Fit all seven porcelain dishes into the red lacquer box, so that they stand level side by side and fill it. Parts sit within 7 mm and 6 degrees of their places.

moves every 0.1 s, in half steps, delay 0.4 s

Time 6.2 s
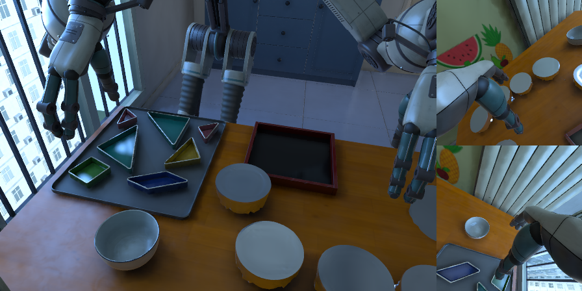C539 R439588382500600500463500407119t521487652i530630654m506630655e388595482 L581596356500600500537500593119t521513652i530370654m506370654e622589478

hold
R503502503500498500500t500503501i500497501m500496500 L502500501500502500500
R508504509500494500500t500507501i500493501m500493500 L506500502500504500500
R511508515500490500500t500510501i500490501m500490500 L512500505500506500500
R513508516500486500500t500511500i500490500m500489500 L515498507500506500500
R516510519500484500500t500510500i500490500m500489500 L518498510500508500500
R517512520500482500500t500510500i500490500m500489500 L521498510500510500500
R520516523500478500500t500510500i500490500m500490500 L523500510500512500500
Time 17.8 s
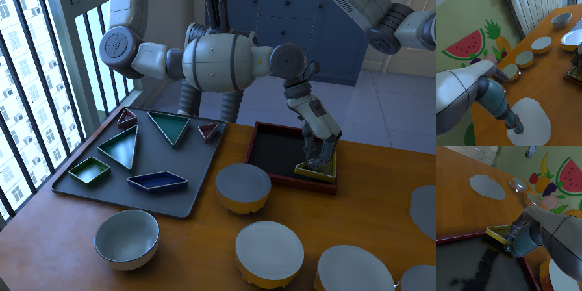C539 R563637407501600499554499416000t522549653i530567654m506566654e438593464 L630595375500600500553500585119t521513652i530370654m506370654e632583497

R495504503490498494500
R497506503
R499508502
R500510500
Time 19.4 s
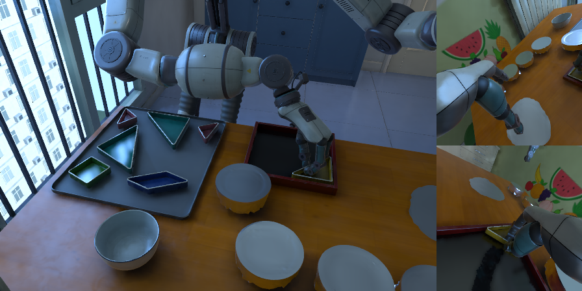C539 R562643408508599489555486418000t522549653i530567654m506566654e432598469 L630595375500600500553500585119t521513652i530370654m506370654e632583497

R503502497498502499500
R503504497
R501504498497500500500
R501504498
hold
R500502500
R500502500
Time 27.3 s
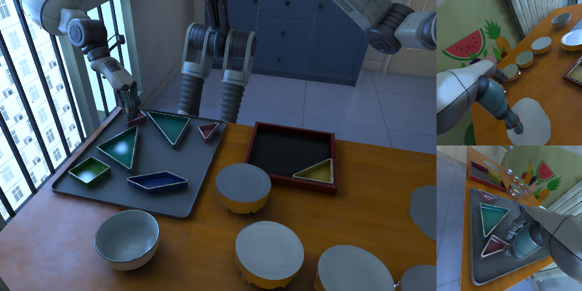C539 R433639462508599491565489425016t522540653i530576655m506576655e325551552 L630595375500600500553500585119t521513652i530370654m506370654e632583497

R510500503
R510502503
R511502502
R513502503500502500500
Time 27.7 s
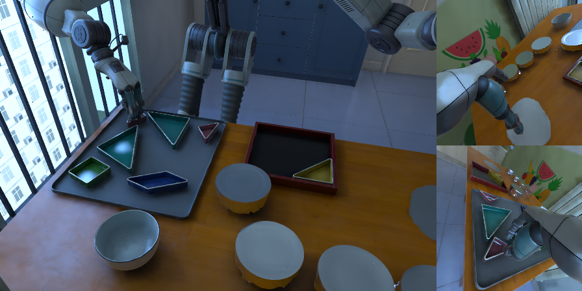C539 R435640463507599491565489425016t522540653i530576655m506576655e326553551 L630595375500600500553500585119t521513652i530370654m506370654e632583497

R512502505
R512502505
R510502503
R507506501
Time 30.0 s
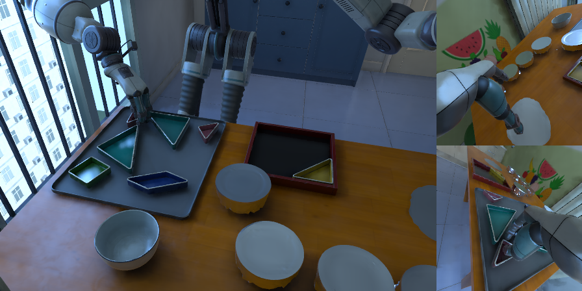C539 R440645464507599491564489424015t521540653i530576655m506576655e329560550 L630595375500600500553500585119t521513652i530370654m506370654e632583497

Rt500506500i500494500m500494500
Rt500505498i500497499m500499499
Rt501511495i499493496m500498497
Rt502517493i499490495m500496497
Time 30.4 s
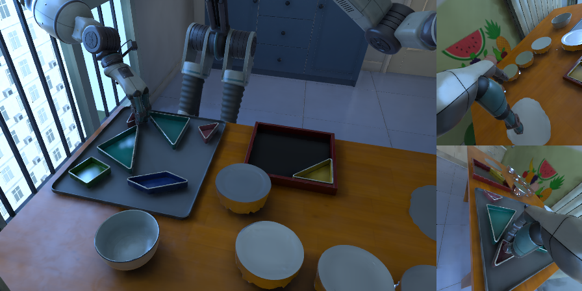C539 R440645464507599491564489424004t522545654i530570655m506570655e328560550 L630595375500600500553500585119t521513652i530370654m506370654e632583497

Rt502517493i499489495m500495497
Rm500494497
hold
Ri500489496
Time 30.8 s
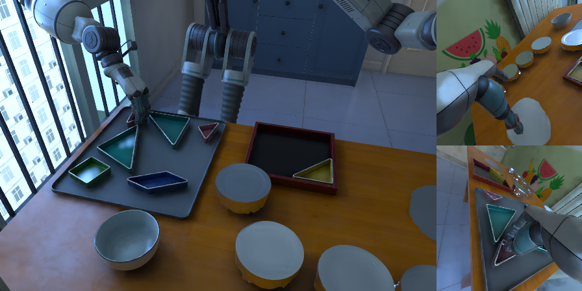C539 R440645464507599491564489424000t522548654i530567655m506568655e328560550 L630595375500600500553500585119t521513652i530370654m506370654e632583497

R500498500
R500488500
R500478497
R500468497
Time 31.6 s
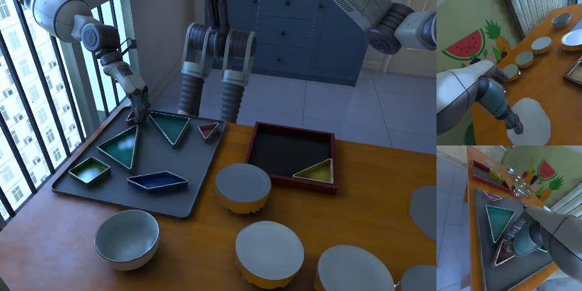C539 R440643464507599491564489424000t522549653i530567654m506567654e328559550 L630595375500600500553500585119t521513652i530370654m506370654e632583497

R540458481501478498500
R550464472500474500500e505492417
R559472469500472500500
R564478463500472500500
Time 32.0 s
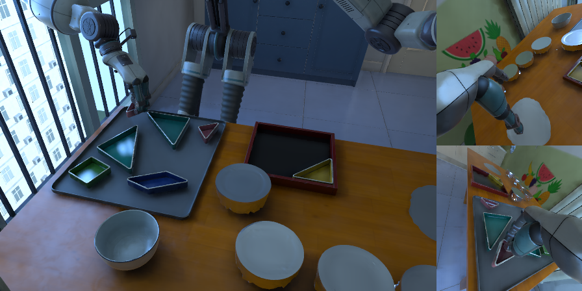C539 R442634463507599491566488426000t522549653i530567654m506567654e327556548 L630595375500600500553500585119t521513652i530370654m506370654e632583497

R568484461503470500500
R574486460501468498500e533494378
R579488460500468500500
R582490460500468500500
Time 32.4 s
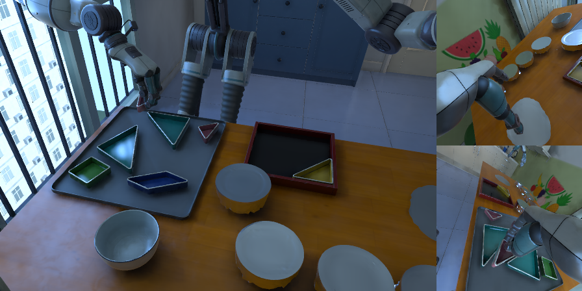C539 R452626458509599492578488439000t522549653i530567654m506567654e328555533 L630595375500600500553500585119t521513652i530370654m506370654e632583497

R583490458500466500500
R583494455500466500500e565476379
R583500455501464498500
R580502456501464498500
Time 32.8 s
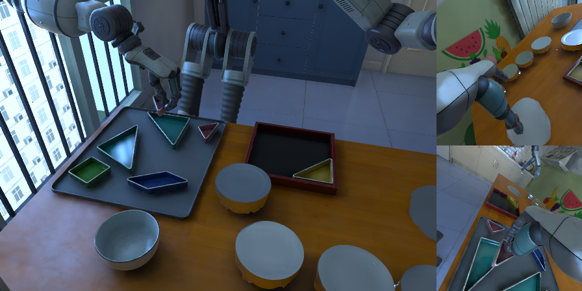C539 R467623450510599495590489458000t522549653i530566654m506567654e335554508 L630595375500600500553500585119t521513652i530370654m506370654e632583497

R581504459500466500500
R579500457498466499500
R578500456500466500500
R576500452500468500500t501516494i499489495m501495498
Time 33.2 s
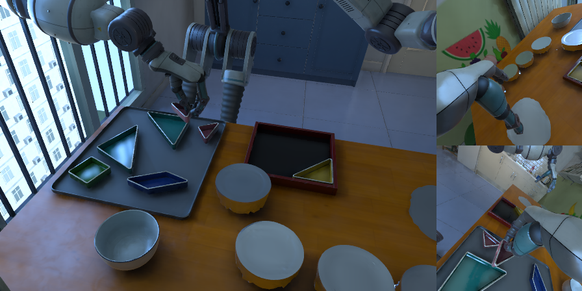C539 R485622441511599498598489482000t522549653i530566654m506567654e348550482 L630595375500600500553500585119t521513652i530370654m506370654e632583497

R574502453500468500500e593514438
R573504455498470499500
R572506459498470499500
R568508464500472500500e595516457
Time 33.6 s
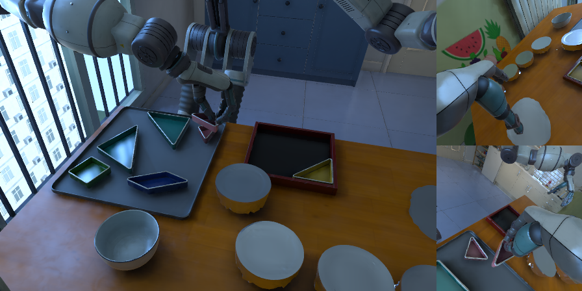C539 R502623432511599501599489507000t522549653i530566654m506567654e366550464 L630595375500600500553500585119t521513652i530370654m506370654e632583497

R567512465499472502500
R561516463497474500500
R555518463500478500500
R547518467499484502500e577524487
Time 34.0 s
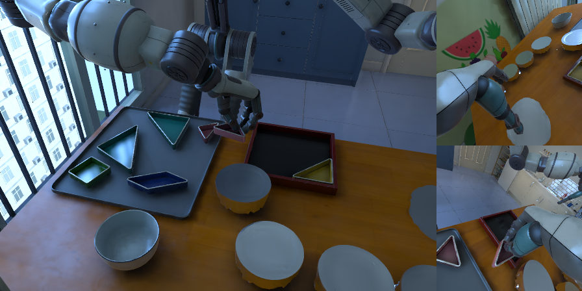C539 R517624423511599504595488530000t521549653i530566654m506567654e386555453 L630595375500600500553500585119t521513652i530370654m506370654e632583497

R541522474499490502500e566532496
R531528482
R523530486
R513528490
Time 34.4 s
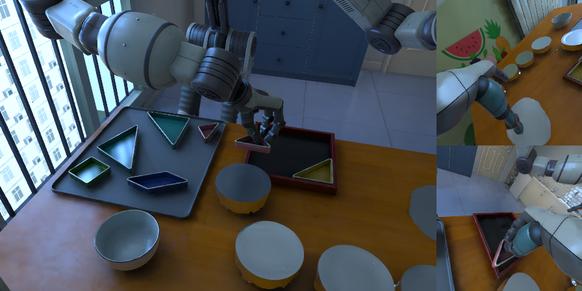C539 R530627415510599506587488547000t521549653i530566654m506567654e406559446 L630595375500600500553500585119t521513652i530370654m506370654e632583497

R505524494
hold
R500504500
hold
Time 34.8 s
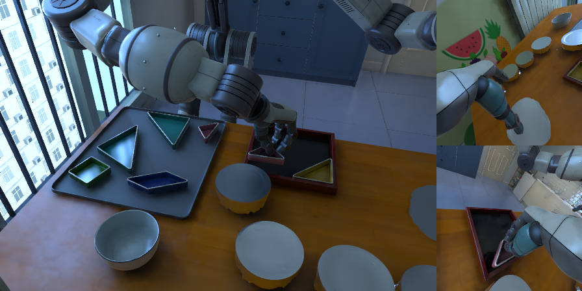C539 R537632411510599507585488551000t521549653i530566654m506567654e417564446 L630595375500600500553500585119t521513652i530370654m506370654e632583497

hold
R500502500498500499500
R502504501496500499500
R505508504493502499500e498512509
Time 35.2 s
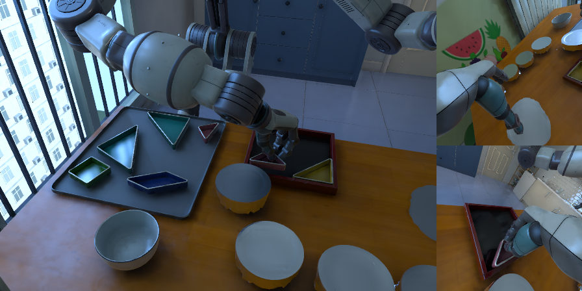C539 R538635410510599506585489551000t521549653i530566654m506567654e419566446 L630595375500600500553500585119t521513652i530370654m506370654e632583497

R507508504492502501500e498518511
R507510504492502501500
R506510502492502501500e498516509
R503510500
R500512500
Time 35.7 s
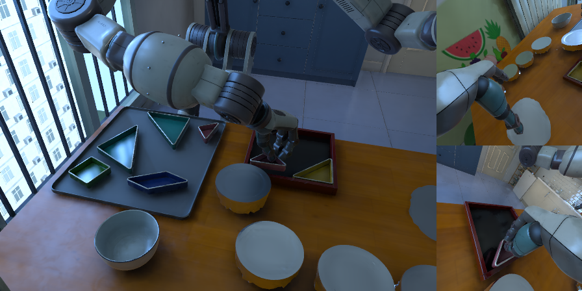C539 R539636410510599503585490551000t521549653i530566654m506567654e418567447 L630595375500600500553500585119t521513652i530370654m506370654e632583497

R500514500
R500514500
R500512500
R499512502
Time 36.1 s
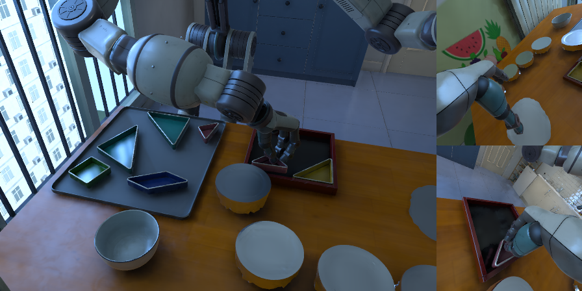C539 R540639410510600498586492550000t521549653i530566654m506567654e418570449 L630595375500600500553500585119t521513652i530370654m506370654e632583497

R502512501
R502510501
R500506500
R500504500
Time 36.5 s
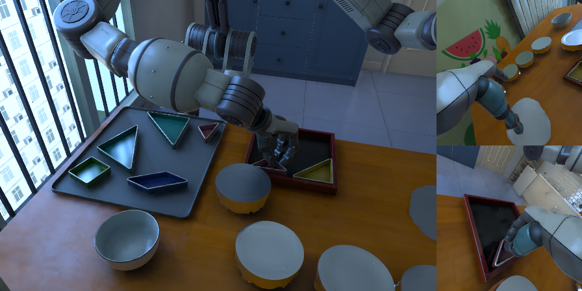C539 R540641410510600498586493551000t521549653i530566654m506567654e419572450 L630595375500600500553500585119t521513652i530370654m506370654e632583497

hold
R498504499
R500506497
R500500500
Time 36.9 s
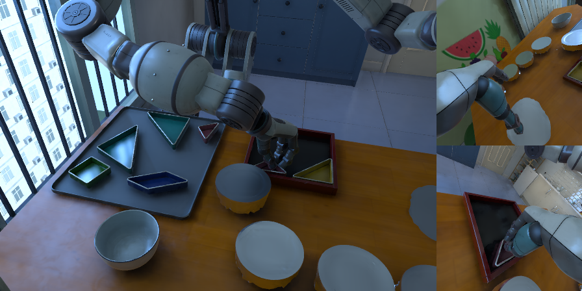C539 R540644411510600498586492550000t521549652i530566654m506567654e419573450 L630595375500600500553500585119t521513652i530370654m506370654e632583497

hold
hold
hold
hold
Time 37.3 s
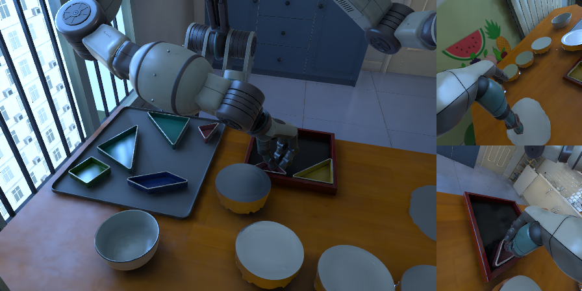C539 R540644411510600498586492550000t521549652i530566654m506568654e420573450 L630595375500600500553500585119t521513652i530370654m506370654e632583497

hold
R500500497
R497500497
R497500497
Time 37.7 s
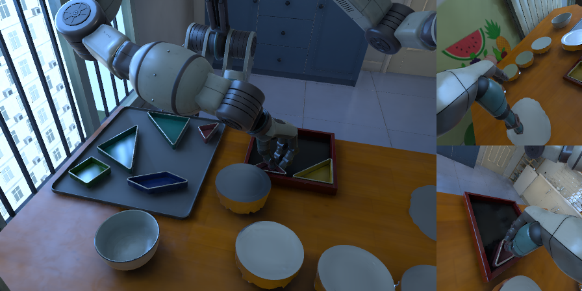C539 R540644411510600498586493550000t521549652i530566654m506568654e420573450 L630595375500600500553500585119t521513652i530370654m506370654e632583497

R497500497
R498500496t502515495i500489496m500494497
hold
hold
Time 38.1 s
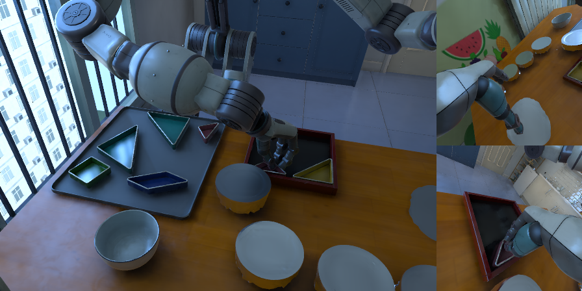C539 R539644410510600498586493550000t521549652i530566654m506568654e420573450 L630595375500600500553500585119t521513652i530370654m506370654e632583497

Rt501515495i499490496
Rt501507498i499495498m500497499
Rt500500499i500501500m500501500
Rt500499500
Rm500501500
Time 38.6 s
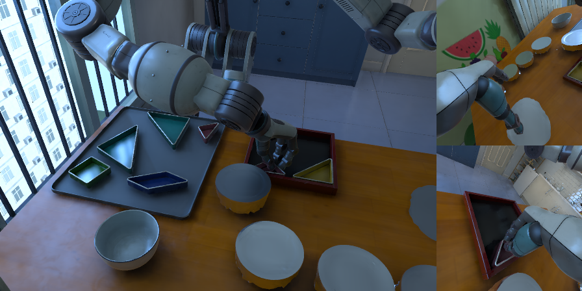C539 R539644410510600498586492550000t522549653i530566654m506567654e419573450 L630595375500600500553500585119t521513652i530370654m506370654e632583497

Rt500499500i500501500m500501500
Rt500499500i500502500m500502500
Rt500495500i500506500m500505500
Rt500492500i500507500m500506500
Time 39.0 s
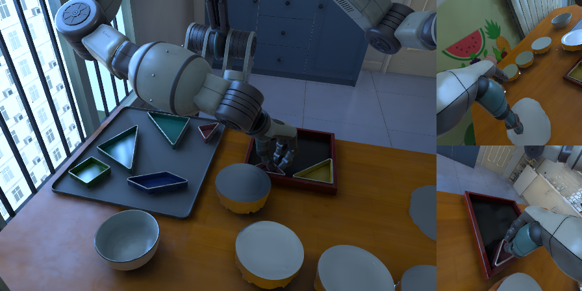C539 R539644410510600498586493550002t521547653i530568654m506569654e419573450 L630595375500600500553500585119t521513652i530370654m506370654e632583497

Rt500491500m500505500
Rt500492500
Rt500495501
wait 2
R500500500
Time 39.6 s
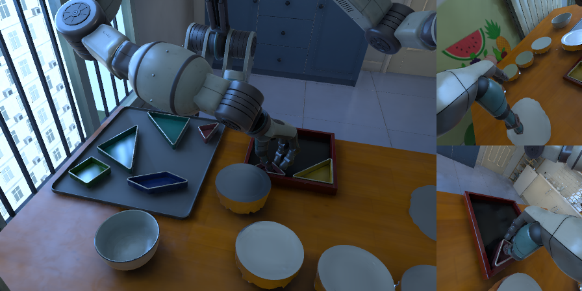C539 R539644410510600498586493550014t521540652i530575654m506575654e419573450 L630595375500600500553500585119t521513652i530370654m506370654e632583497

Rt501499501
hold
Rt501500500
Rt501501500
hold
R500494500t501501500
R497482500t500502500
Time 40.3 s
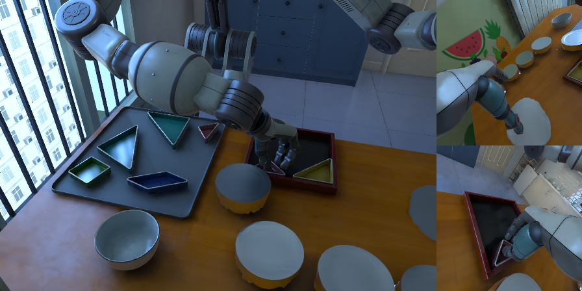C539 R539643410510600498586493550018t521537653i530576654m506576654e419573450 L630595375500600500553500585119t521513652i530370654m506370654e632583497

R494470500
R490464499
R479464500502504501500t500501500
R465468501503510500500
R449472501501514498500e434486509
R438478502501516498500
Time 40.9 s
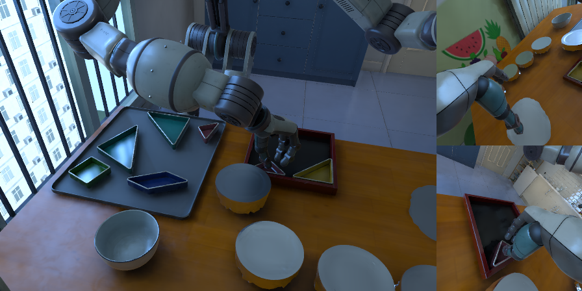C539 R539640410510600498586493551017t522539653i530576654m506576654e418571450 L630595375500600500553500585119t521513652i530370654m506370654e632583497

R431482501501518498500
R426490500503520497500
R422492499503522497500e418496535
R416494502501522498500
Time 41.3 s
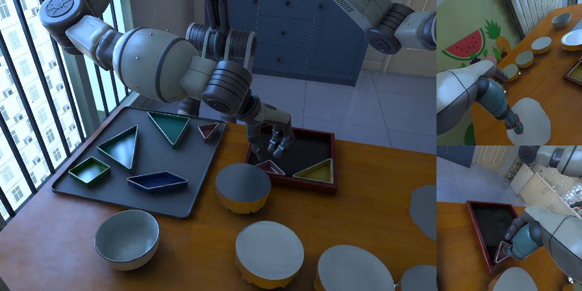C539 R532633410510600498589492545016t522540653i530576654m506576654e409569450 L630595375500600500553500585119t521513652i530370654m506370654e632583497

R411494502501524498500
R408496503503524497500e414494550
R405498503503524497500
R404500504501524498500
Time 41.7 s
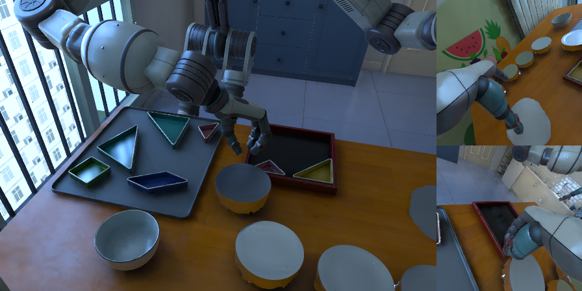C539 R516630410511599497594491532016t522540653i530576654m506576654e392568456 L630595375500600500553500585119t521513652i530370654m506370654e632583497

R404504504503526500500
R403498499504526498500e427488561
R402498497503526497500
R400502496501526498500
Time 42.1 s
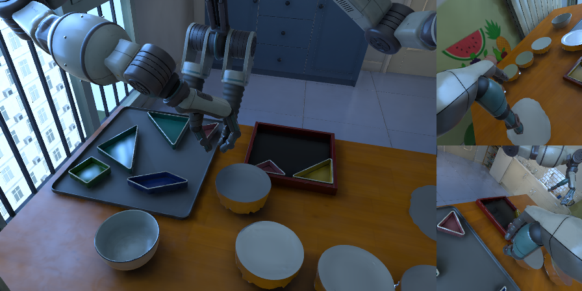C539 R497629410512599496598489514016t522540653i530576654m506576654e373566467 L630595375500600500553500585119t521513652i530370654m506370654e632583497

R399506500501526498500e438488568
R401504499501526498500
R403504499501526498500
R403506499501526498500
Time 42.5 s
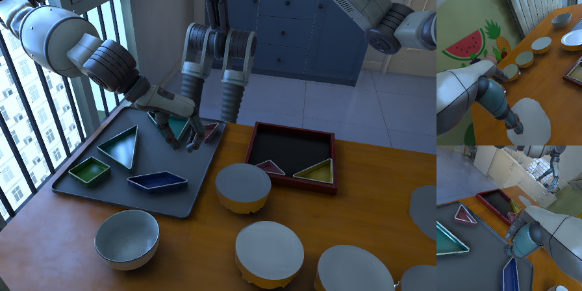C539 R477629410512599496599487495016t522540653i530576654m506576654e357564481 L630595375500600500553500585119t521513652i530370654m506370654e632583497

R405506497501524498500e456482563
R409504495501524498500
R416504494501522498500
R420510497503522500500
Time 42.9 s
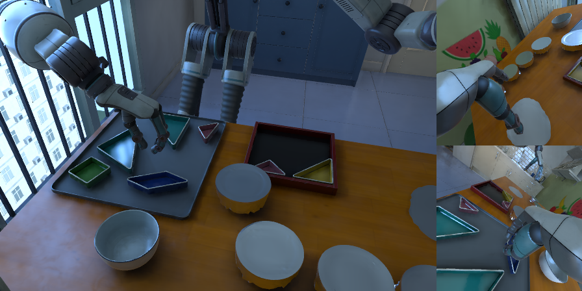C539 R456630410513599494596486476016t522540653i530576654m506576654e345562495 L630595375500600500553500585119t521513652i530370654m506370654e632583497

R425510499501520498500
R428508498501520498500e478484541
R434508496500516500500
R440512496500510500500
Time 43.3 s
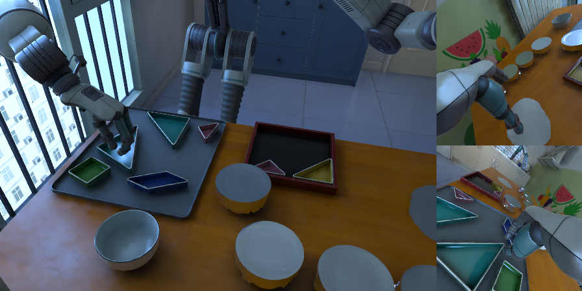C539 R437631409513599493590485460016t522540653i530576654m506576654e337559508 L630595375500600500553500585119t521513652i530370654m506370654e632583497

R450520499
R457522498500502500500
R470526498
R481526497
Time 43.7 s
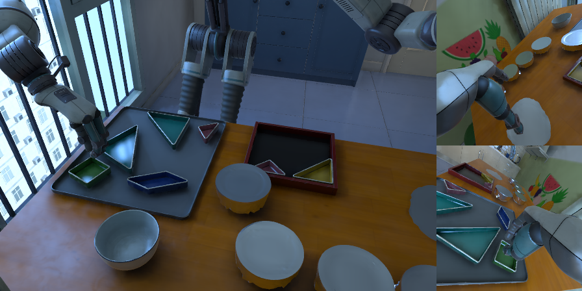C539 R421632409513599492584485447016t522540653i530576654m506576654e333556517 L630595375500600500553500585119t521513652i530370654m506370654e632583497

R491518498
R497508500
hold
hold
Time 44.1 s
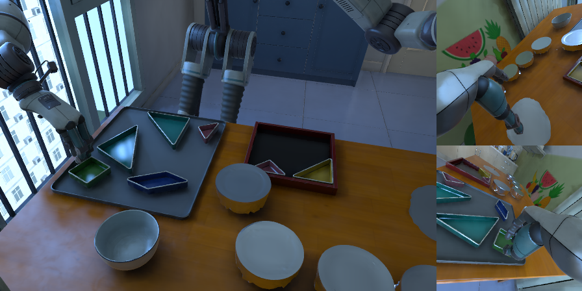C539 R412637409513599492582485445016t522540653i530576654m506576654e332558521 L630595375500600500553500585119t521513652i530370654m506370654e632583497

hold
R500504500
R501508498
R501512498
R501512498
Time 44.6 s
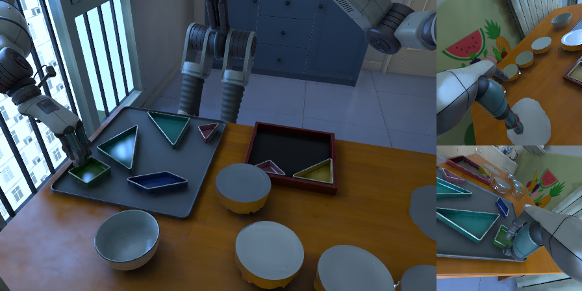C539 R411639408513599492582485445016t522540653i530576654m506576654e333559521 L630595375500600500553500585119t521513652i530370654m506370654e632583497

R501512498
R503512500
R502512501
R500512503
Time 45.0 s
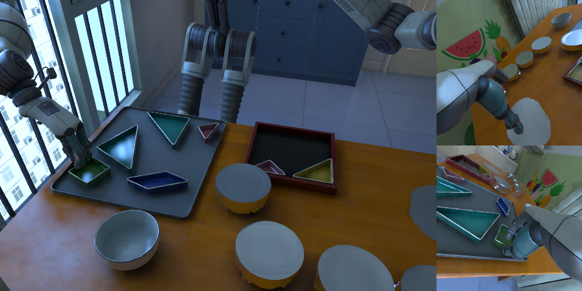C539 R411641408513599492582485445016t522540653i530576654m506576654e333559521 L630595375500600500553500585119t521513652i530370654m506370654e632583497

R499512502e500498497
R500512500
R500508500
hold
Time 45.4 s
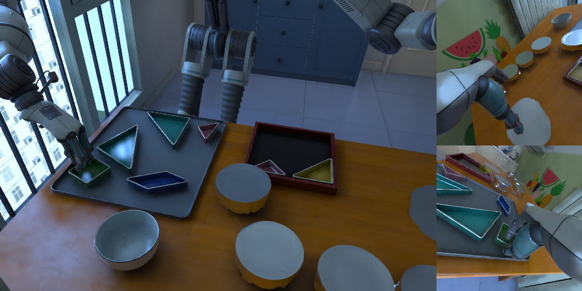C539 R412643408513599492582485445016t522540653i530576654m506576654e334561520 L630595375500600500553500585119t521513652i530370654m506370654e632583497

R500500500
hold
hold
hold
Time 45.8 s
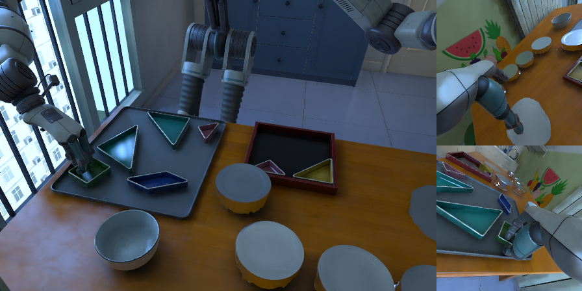C539 R412646408513599492582485445016t522540653i530576654m506576654e334561520 L630595375500600500553500585119t521513652i530370654m506370654e632583497

Rt499500500
hold
Rt499501500
Rt500505500i500497500m500496500
Rt500506500i500496500m500495500
Rt500506500i500496500m500495500
Rt500505500i500496500m500495500
Rt500505500i500496500m500495500
Rt500505500i500495500m500495500
Rt500500499i500495500m500500499
